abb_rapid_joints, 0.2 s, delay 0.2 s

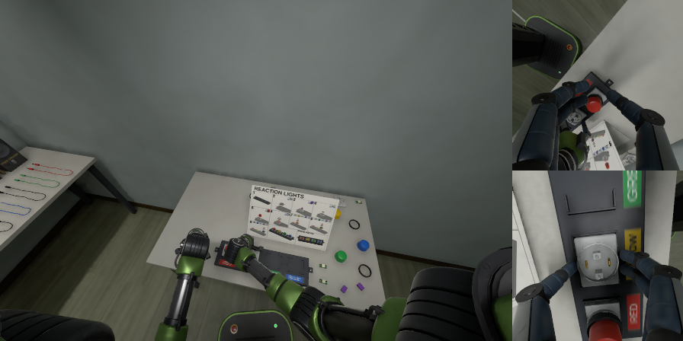R joints -45 7 65 -42 -66 -108, 415 5 36, -8 -17 -98, -96 28 3, 61, tips 0 -38 145, 12 40 147, -12 40 146. L joints -10 -19 116 -23 -64 -142, 400 206 178, 0 0 -100, 92 40 0, 25, tips 0 21 145, 12 -20 147, -12 -21 147. Torso joints 841. Base. Camera 110 -4 1024, 66 -4 -75, -6 -100 0
T_ROB_R: MoveAbsJ [-44.8,7.4,65.3,-41.7,-66.5,-108.0], vmax, fine, tool0;
T_ROB_R: g_MoveTo 61.5;
T_ROB_R: Set_thumb [0.0,-38.5,144.8];
T_ROB_R: Set_index [11.5,39.9,146.6];
T_ROB_R: Set_middle [-11.5,40.4,146.3];
T_ROB_L: MoveAbsJ [-9.9,-19.0,116.3,-23.4,-64.3,-142.5], vmax, fine, tool0;
T_ROB_L: g_MoveTo 24.5;
T_ROB_L: Set_thumb [0.0,21.3,145.5];
T_ROB_L: Set_index [11.5,-20.1,146.9];
T_ROB_L: Set_middle [-11.5,-20.6,146.7];
Set_torso [840.8];
Set_base [0.0,0.0,0.0];

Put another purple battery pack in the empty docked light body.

T_ROB_R: MoveAbsJ [-39.9,0.2,79.3,-40.1,-78.2,-104.9], vmax, fine, tool0;
T_ROB_R: g_MoveTo 60.9;
T_ROB_R: Set_thumb [0.0,-38.3,145.3];
T_ROB_R: Set_index [11.5,37.7,146.7];
T_ROB_R: Set_middle [-11.5,38.8,146.8];
T_ROB_L: MoveAbsJ [-10.0,-19.0,116.4,-23.4,-64.3,-142.4], vmax, fine, tool0;
T_ROB_L: g_MoveTo 24.3;
T_ROB_L: Set_thumb [0.0,21.5,145.5];
T_ROB_L: Set_index [11.5,-20.0,147.0];
T_ROB_L: Set_middle [-11.5,-20.5,146.8];
Set_base [-0.2,0.0,0.0];
